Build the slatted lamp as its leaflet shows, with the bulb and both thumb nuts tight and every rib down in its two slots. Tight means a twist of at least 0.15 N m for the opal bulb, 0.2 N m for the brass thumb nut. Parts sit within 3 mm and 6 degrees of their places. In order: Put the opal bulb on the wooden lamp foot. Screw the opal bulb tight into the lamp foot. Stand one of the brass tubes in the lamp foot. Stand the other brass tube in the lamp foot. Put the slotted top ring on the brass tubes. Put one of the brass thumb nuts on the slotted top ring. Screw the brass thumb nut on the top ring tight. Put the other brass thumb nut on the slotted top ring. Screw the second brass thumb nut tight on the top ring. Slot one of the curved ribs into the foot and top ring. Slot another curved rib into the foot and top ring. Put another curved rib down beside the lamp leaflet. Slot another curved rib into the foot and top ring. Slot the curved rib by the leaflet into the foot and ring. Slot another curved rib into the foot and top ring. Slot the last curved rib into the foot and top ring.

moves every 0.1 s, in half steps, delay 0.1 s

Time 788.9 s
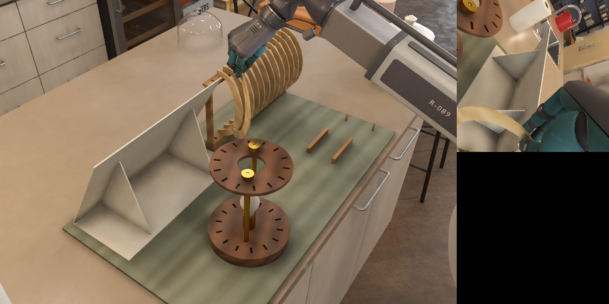C540 R505636493479592532418500443000t516542622i523559622m507555623r492528564l483531556e556597480

R496504461497532497500
R488506458497532497500
R479508455495530496500
R471508453496530494500
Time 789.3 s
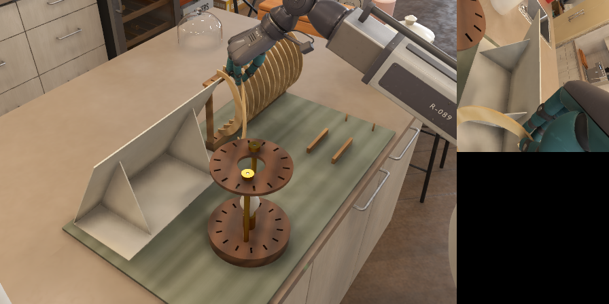C540 R504637484488593534406501465000t516542622i523559622m507555623r492528564l483531556e554598467

R466510451497528495500
R464508448499526497500
R464508444499526497500t498508496
R462508441500522500500
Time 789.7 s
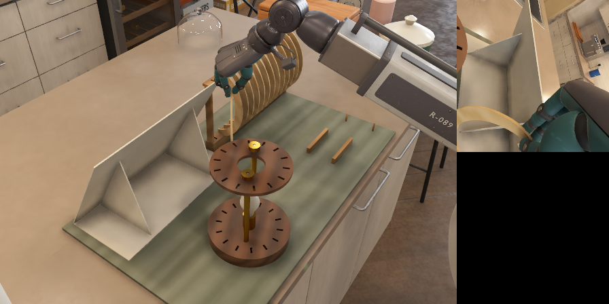C540 R498638474498594533401503485000t516542622i523559622m507554623r492528564l483531556e546598453

R465508440500518500500
R467506439500516500500
R467504439501514503500
R470504438501510504500
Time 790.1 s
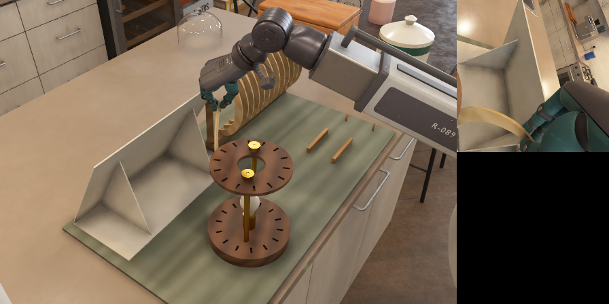C540 R491640460503594534400504498000t515541621i523559622m507554623r492528564l483531556e539599440

R472504436501508503500
R476504438501506503500
R479502436
R486502434500502500500
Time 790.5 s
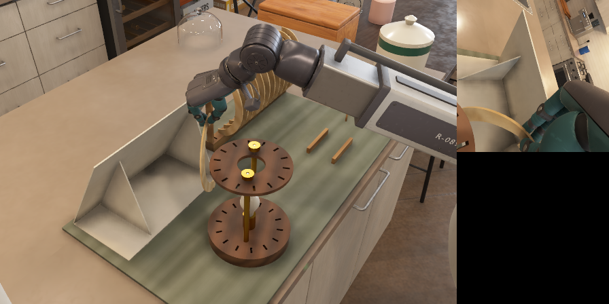C540 R485641447503594535400501504000t515541621i523559622m507554623r492528564l483531556e534600427

R491504432
R497504432501502498500
R502504431
R507502433499502497500
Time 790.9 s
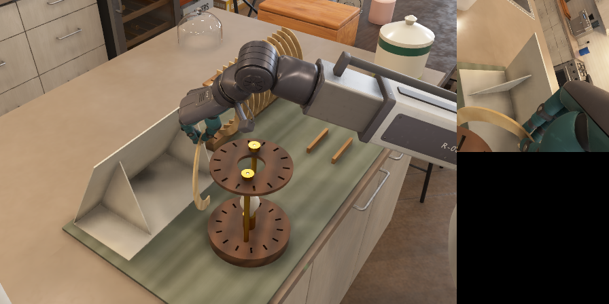C540 R484641432504593535400502506000t515541621i523559622m507554623r492528564l483531556e533601414

R513502435499504497500
R517502436499504497500
R523502436501504498500
R529500438501506498500
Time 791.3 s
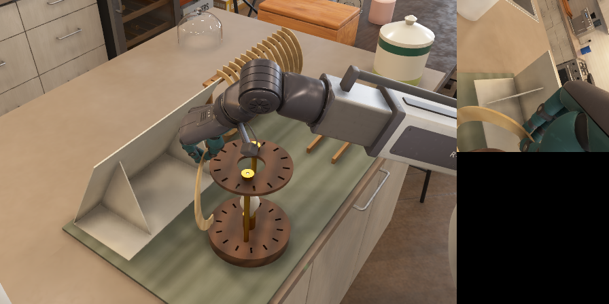C540 R487642416506593535400504508000t515541621i523559622m507554623r492528564l483531556e535601402

R536498442500508500500
R541498450499510502500
R547502459499510502500
R540508481499508502500
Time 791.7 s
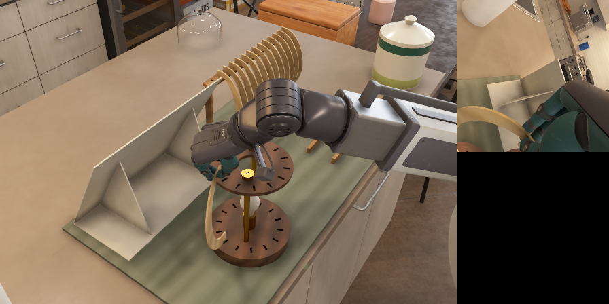C540 R495642405507593535401502514000t515541621i523559622m507554623r492528564l483531556e543602391

R527512507
R513510519500502500500
R505506518
R501504511
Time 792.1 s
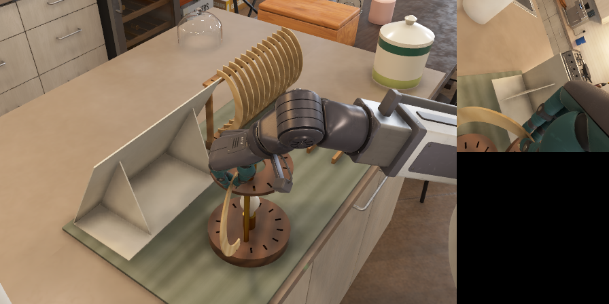C540 R500644405507593535401501517000t515541621i523559622m507554623r492528564l483531556e547604392

hold
hold
hold
hold
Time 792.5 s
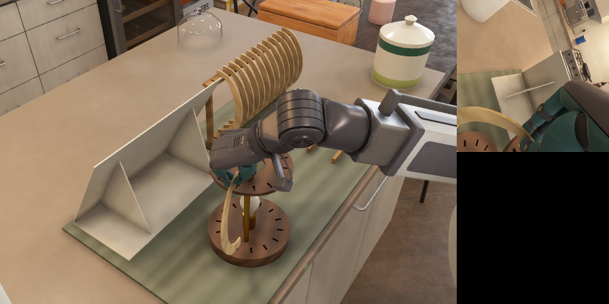C540 R500644406508593535402502517000t515541621i523559622m507554623r492528564l483531556e547604392

Rt499508497i500497499
hold
R498500506
hold
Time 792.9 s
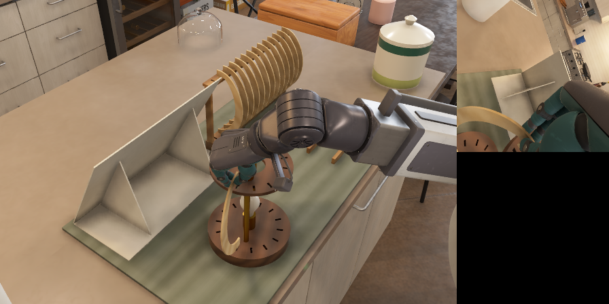C540 R500644406508593535402502517000t515541621i523558622m507554623r492528564l483531556e547604392

hold
hold
R500502506
R501506511499502502500
R502510513
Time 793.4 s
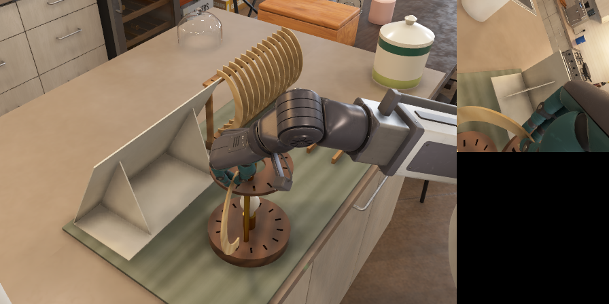C540 R500645407507593535402501518000t515541621i523558622m507554623r492528564l483531556e547605393

R502510513499502502500
R503508511
R501508511499500502500
hold
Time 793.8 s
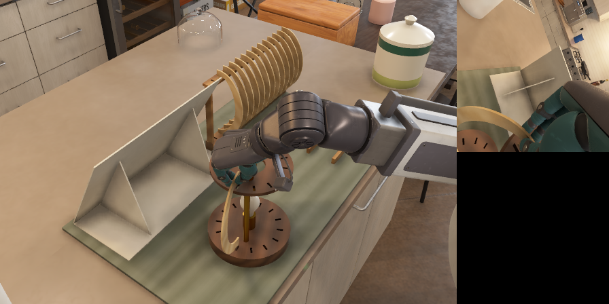C540 R501646409507593535402500518000t515541621i523558622m507554623r492528564l483531556e549607394

R500502506
hold
hold
hold
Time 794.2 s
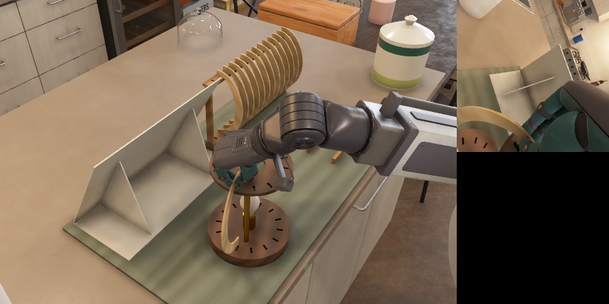C540 R501647409506593535402500518000t515541621i523558622m507554623r492528564l483531556e549607395

R500500500497502501500
R501500498
hold
hold
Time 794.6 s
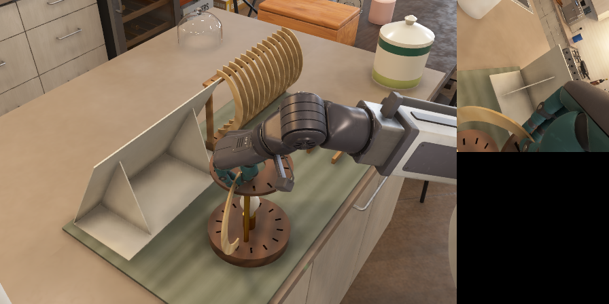C540 R501647409506594534402499519000t515541621i523558622m507554623r492528564l483531556e549607394

hold
hold
hold
R499502504
R499504504
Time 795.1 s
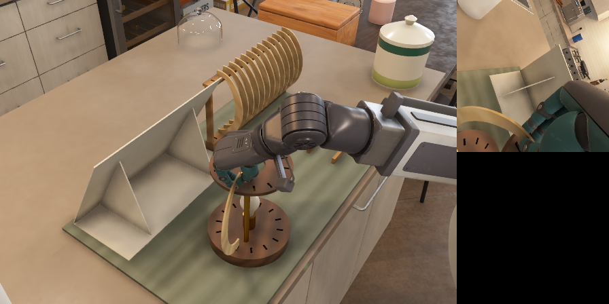C540 R501647409506594534402499519000t515541621i523558622m507554623r492528564l483531556e549607394

R499504504
R499504504
R499504504
R499506504
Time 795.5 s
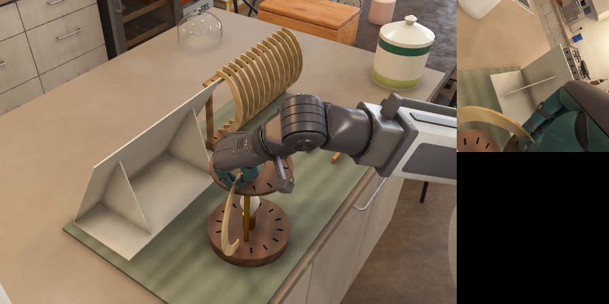C540 R501648409506594534402499519000t515541621i523558622m507554623r492528564l483531556e549608395

R499506502
R499506502
R499506504
R499506504
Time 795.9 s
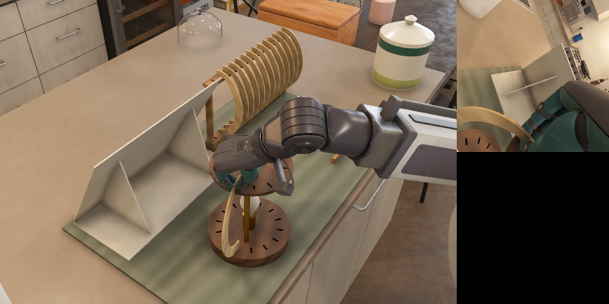C540 R501649409506594534402499519000t515541621i523558622m507554623r492528564l483531556e549609395

R499506502
R501504503
R501502503
R499502502t500508497
hold
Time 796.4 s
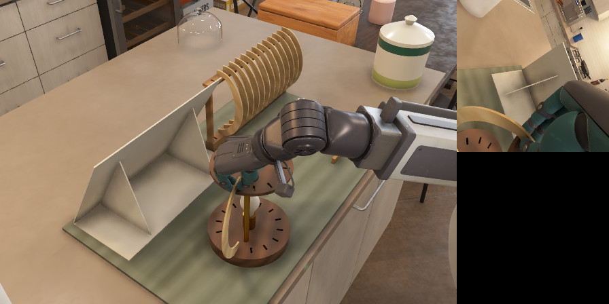C540 R501650409506594534402499519000t515541621i523558622m507554623r492528564l483531556e550609394

hold
hold
R499500504
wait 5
Rt500507498
Rt500503499i500499500m499497499
Rt500500499i500501500m500501500r500500499
Rt500499500r500500499
Ri500501500r499500500
Rt500499500i500501500m500501500r499500500
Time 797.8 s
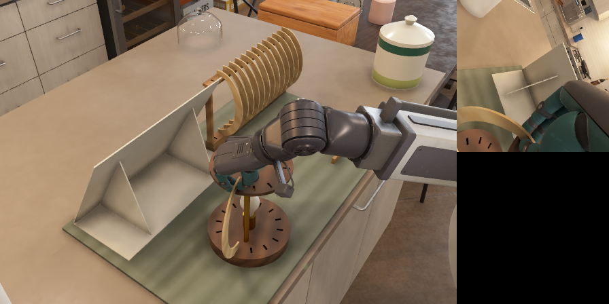C540 R501650409506594534402499519004t515539621i524560622m507556623r492528564l483531556e550609394

Rt500498500i500502500m500502500r500500501l500500501
Rt500496500i500503500m500504500
Rt500496500r500500502l500500502
Rt500496500i500503500m500505499r500501505l500500507
Ri500502501m500503500r500501505l500499508
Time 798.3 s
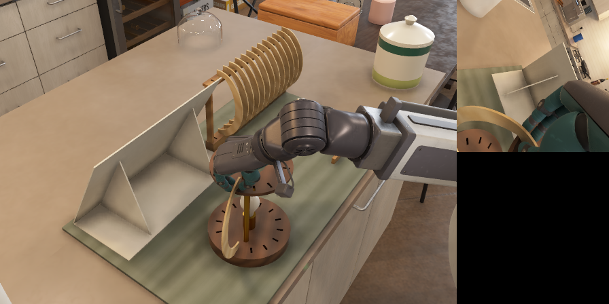C540 R501650409506594534402499519012t515535621i524563622m507561623r492529568l482531561e550609394

Rr500501504l500500506
Rt500499500r499501503l500500506
Ri500499500r499501503
Ri500498500r499501503l500500504
Ri500498500r500501503l500501502
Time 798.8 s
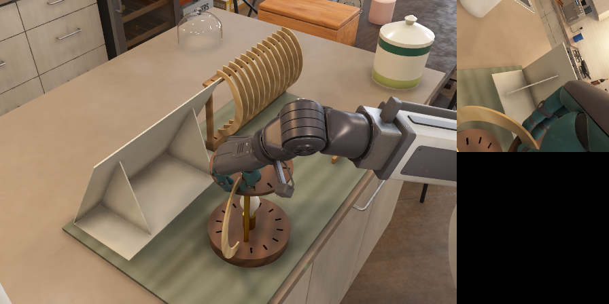C540 R501650409506594534402499519014t515534621i524564623m507562623r492530574l482531567e550609394

R499494502r500501503l501501502
R500486500i500499500l501501502
R499470504498498499500l500501502
R497454510498494499500r500500501l500501502
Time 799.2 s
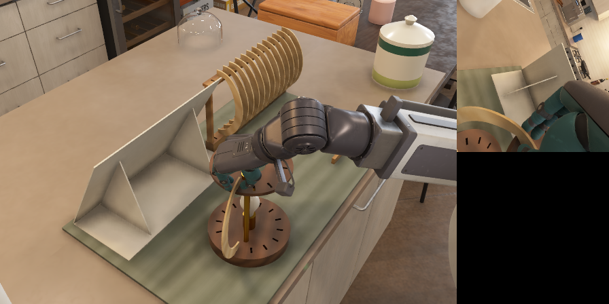C540 R501648408506594534402499519014t515534621i524562623m507562623r492531577l482532569e550607395

R494450532494488498500
R492460563493482496500
R493470584490476497500
R497478592494474498500
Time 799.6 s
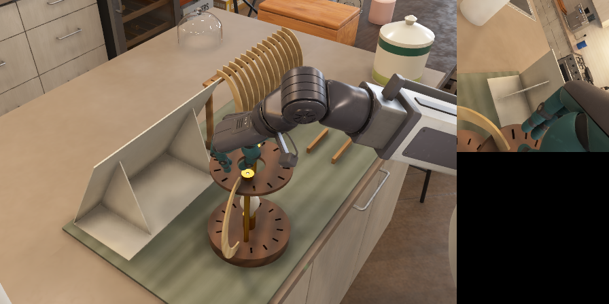C540 R500639417504595531400502509013t515534621i524562623m507562623r492531578l482532570e549599407

R499484594496474499500
R501488595500474500500t500499501i500499500m499499500
R501488595501476503500
R499490594503476503500t500505499i500497500m499496499r500500498l501500499
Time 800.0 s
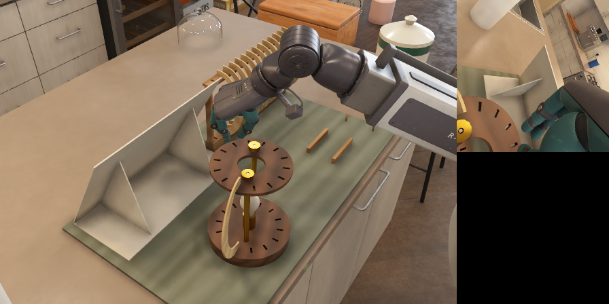C540 R500635436499596529401502489014t515533622i524562623m506562623r492531578l482532570e551596427

R497490594506476502500t500502500i500498500m500498500r500500499l501500500
R497494592508478501500t500504499m500498499
R499496594508478501500t500499500m501500500l500500501
R500496597508478501500
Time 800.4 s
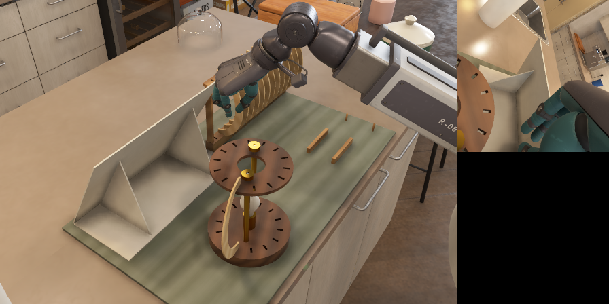C540 R500633455493594532404502473008t515536622i524560622m506559623r492531578l482532570e551595445

R500496597508478501500m500501500
R497496594508478501500
R497496594506476500500
R497496594504474499500
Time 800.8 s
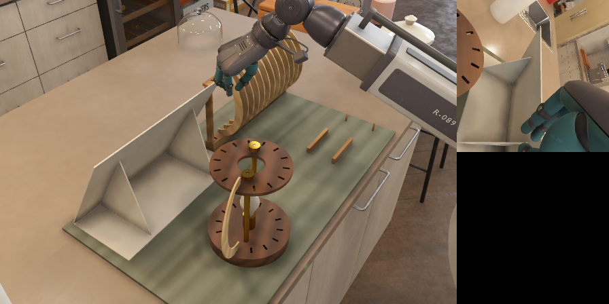C540 R500632477486592536411504455010t515535621i524560622m506560623r492531578l482532570e550594464

R496500596503474499500
R496504596503472499500
R496510596500470500500
R494516595497468501500
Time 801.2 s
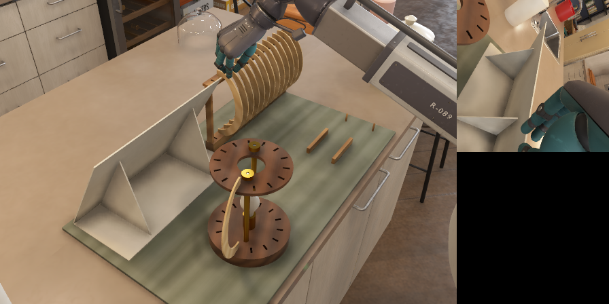C540 R499633494480592534421505440010t515535621i524560622m506560623r492531578l482532570e548593486

R491526592495468503500
R486536588495468503500
R484544568496474501500
R482546542497486501500
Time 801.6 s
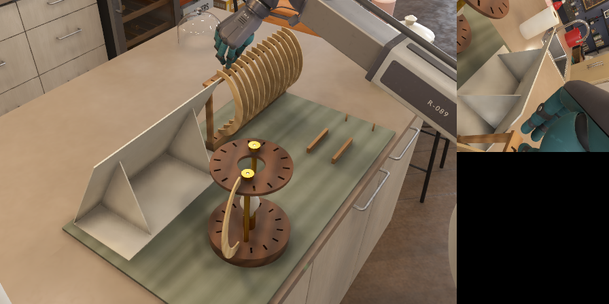C540 R497639512471593525437501423010t515535621i524560622m506560623r492531578l482532570e543599509

R485540520498494499500
R492528506500498500500
R497514501
hold
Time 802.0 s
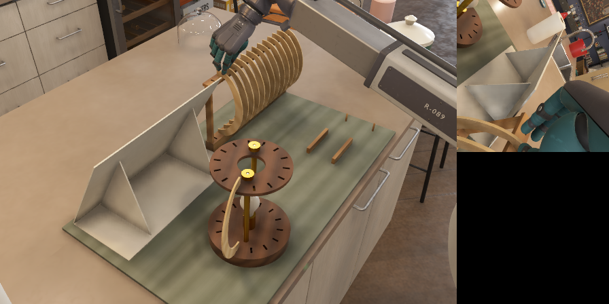C540 R495646516470593522441500420010t515535621i524560622m506560623r492531578l482532570e541604512

hold
R498500499
hold
hold
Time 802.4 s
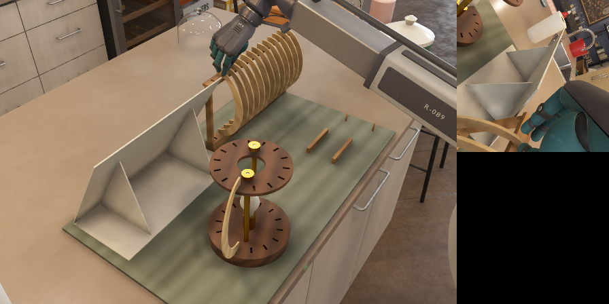C540 R495646516470593523440500420010t515535621i524560622m506560623r492531578l482532570e541604512

R498500499
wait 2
R500500500
R500502500
R498506499498500499500
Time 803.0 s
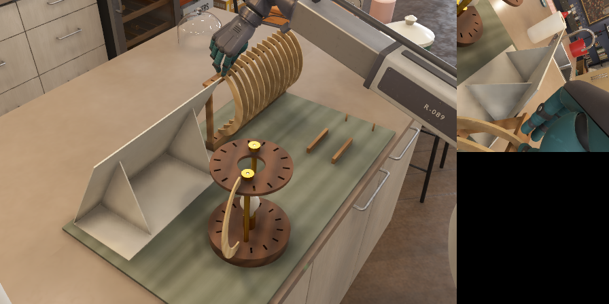C540 R495646516470593523440500420010t515535621i524560622m506560623r492531578l482532570e541605512

R497508501
R497510503
R497510503
R495510503
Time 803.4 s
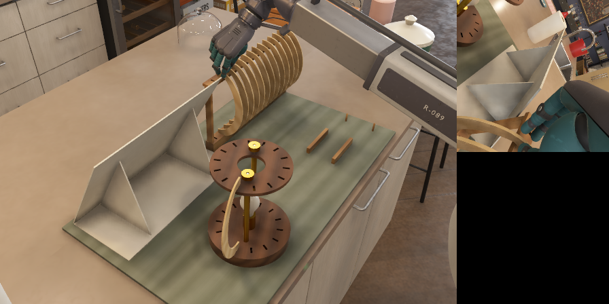C540 R494649516470593522440500420010t515535621i524560622m506560623r492531578l482532570e541606513

R496510501
R497508501
hold
hold
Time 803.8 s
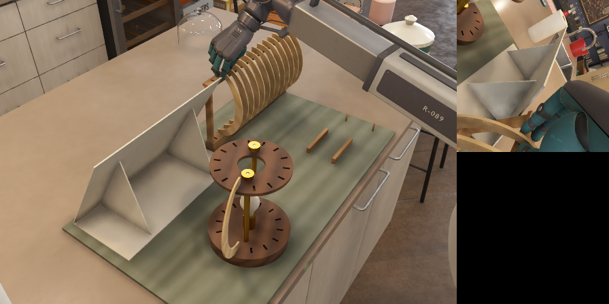C540 R494650516470593522440500420010t515535621i524560622m506560623r492531578l482532570e540607513

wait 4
R499500502
hold
hold
hold
R499500502t500503500i500497499m500497500
R501500503t500504500i500495499m500496500
Ri500497499m500496500
Rt500504500i500502500m500496500
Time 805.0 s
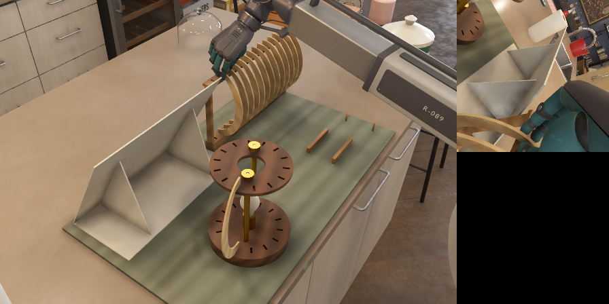C540 R494650517470593522440500420003t515538622i524556621m506557623r492531578l482532570e540607513

Ri500499500m500496500
Rt500499500i500496499m500501500
Rm500501500
Rt500502499i500501500m500498499
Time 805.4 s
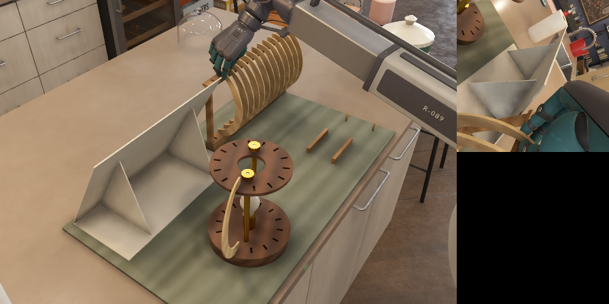C540 R494650517470593522440500420003t515538622i524555621m506556623r492531578l482532570e540607513

Rt501507498i499499500m500495499r500500499l501500499
Rt501511496i499497499m500493497r500499496l501499497
Rt501512496i499494498m499493497l502499496
Rr500499496l502499496
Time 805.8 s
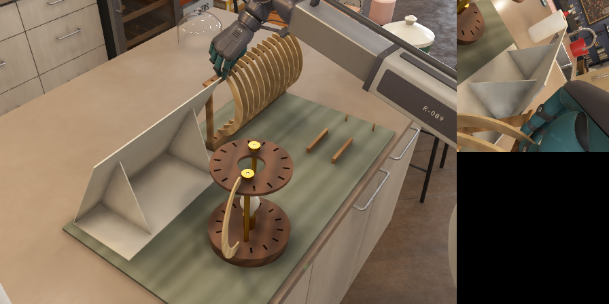C540 R494650517470593522440500420000t515540621i523555621m507555623r492531576l482531568e540607513

Rr500499496l502500496
R499498502r500499496l501499496
R499494502r500499496l501499496
R499490502r500499496l501499496
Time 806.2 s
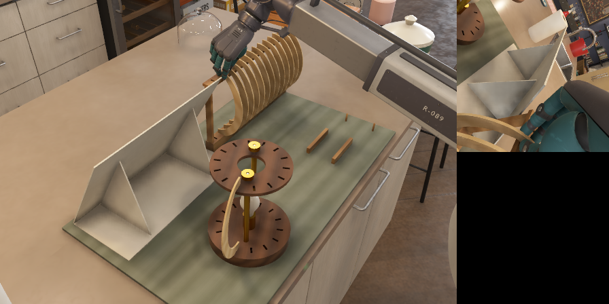C540 R494649517470593522440500420000t515540622i524555621m506555623r492530571l483530562e540607513

R500490500r500499496
R500490500r500499496
R500488500r500499496l500501499
hold
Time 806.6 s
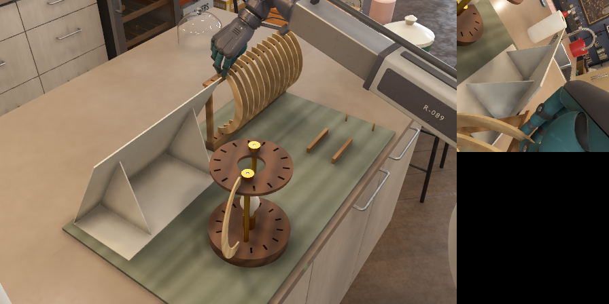C540 R494647517470593522440500420000t515540622i524555621m506555623r492528568l484530559e540605513

hold
R497500501r500500497l500501499
hold
hold
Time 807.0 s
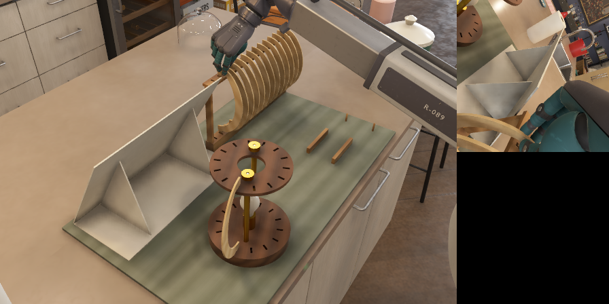C540 R494647517470593522440500420000t515540622i524555621m506555623r492528566l483531558e540605513

R500492500
R500482500r499501498
R500474500
R499470502
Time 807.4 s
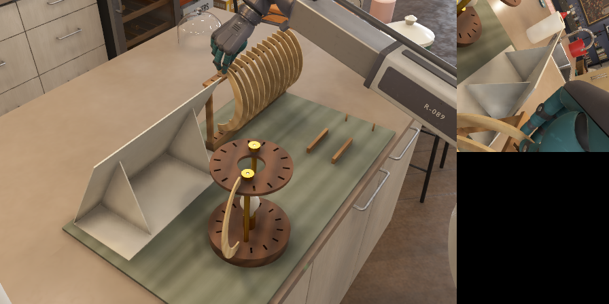C540 R494644517470593522440500420000t515540622i524555621m506555623r492528564l483531557e540602513

R497474501
R497480501
R498490499
hold
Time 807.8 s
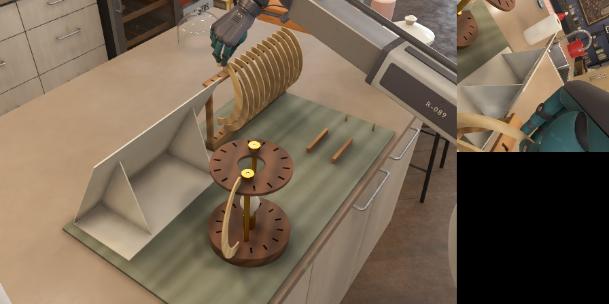C540 R494639517470593522440500420000t515540622i524555621m506555623r492529564l483531557e540598513

hold
hold
hold
R505498497
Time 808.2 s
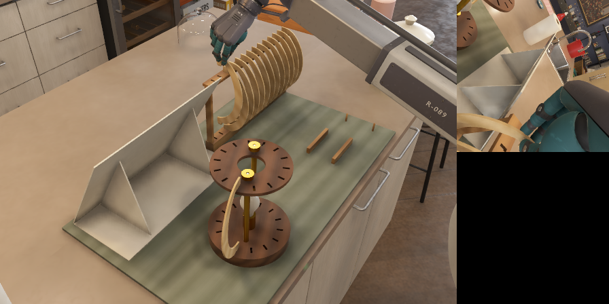C540 R494639516470593522440500420000t515540622i524555621m506555623r492529564l483531557e540598513

R511496491
R525494481
R537492472
R545490466500504500500
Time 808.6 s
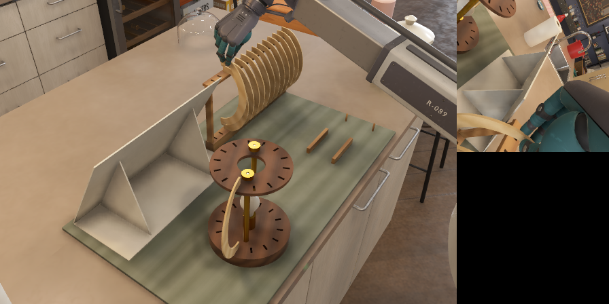C540 R499638513470593522440500420000t515540622i524555621m506555623r492529564l483531557e545598509

R543492464501512498500
R533494463501522498500
R521498463503530499500
R512498464503534499500
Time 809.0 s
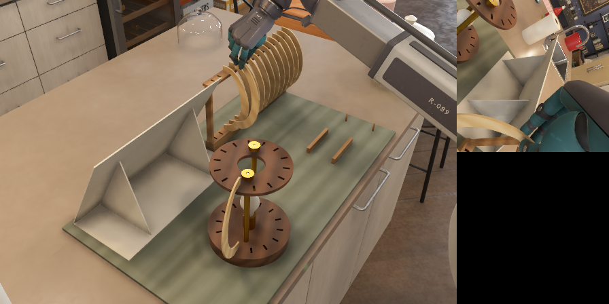C540 R506637505474593527429501429000t515540622i524555621m506555623r492529564l483531557e554597498

R507498465501534498500t500510496
R502498467500534500500
R500500468500534500500
R498500468499534502500
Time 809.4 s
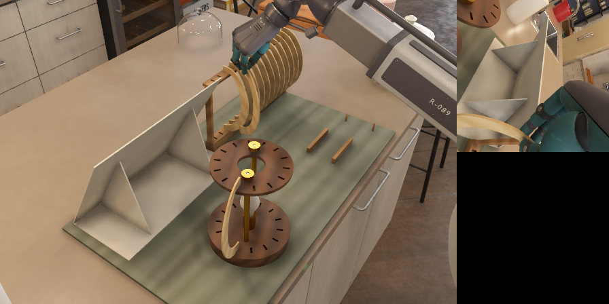C540 R508636498482593533414501449000t515540622i524555621m506555623r492529564l483531557e557597484

R494500467499534502500
R491500463497534501500
R487502462497534501500
R485504461496532499500
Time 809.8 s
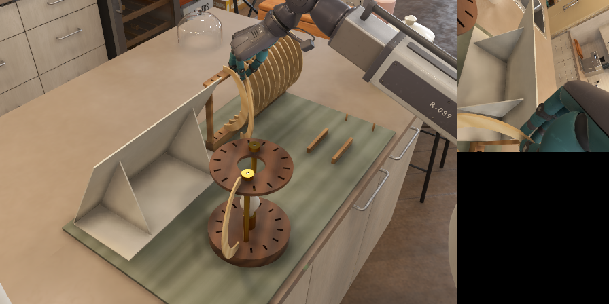C540 R507636490490593535404500472000t515540622i524555621m506555623r492529564l483531557e557598471

R482504458496532499500
R476502456496532499500
R471502453496530499500
R466504449496528499500
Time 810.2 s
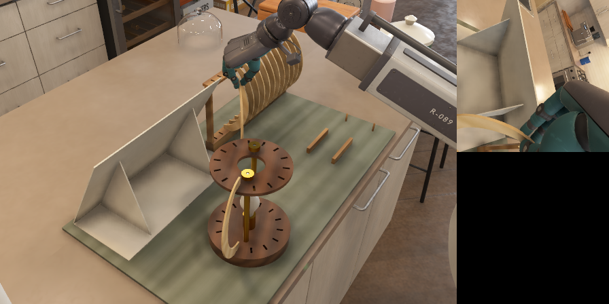C540 R502637481499594533400500495000t515540622i524555621m506555623r492529564l483531557e551598459

R465504446498528499500
R464506442498526499500
R463506439498524499500
R463504439500524500500
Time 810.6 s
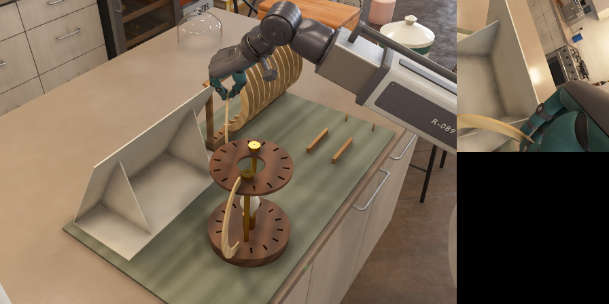C540 R495638469506595532401501514000t515540622i524555621m506555623r492529564l483531557e542598445

R464502438500524500500
R467500434500522500500
R469500433500520500500
R476498433500520500500
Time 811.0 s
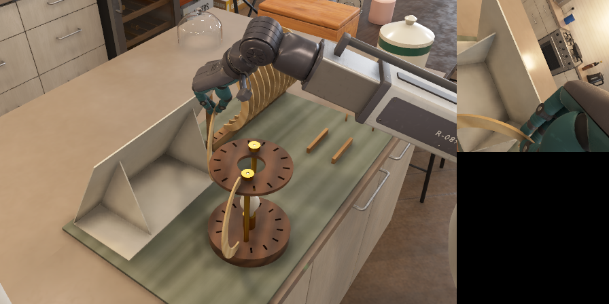C540 R488638455511595531405501530000t515540622i524555621m506555623r492529564l483531557e534598431

R480498432500520500500
R486498434500520500500
R489500431500520500500
R494500429501522498500
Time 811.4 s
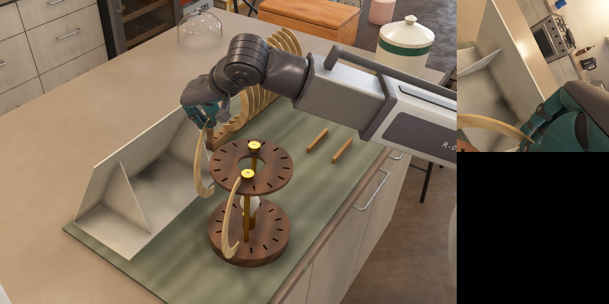C540 R485638440515594529410500544000t515540622i524555621m506555623r492529564l483531557e528598416

R497500425501524498500
R501502427501524498500
R506506430501526498500
R511510434501528496500
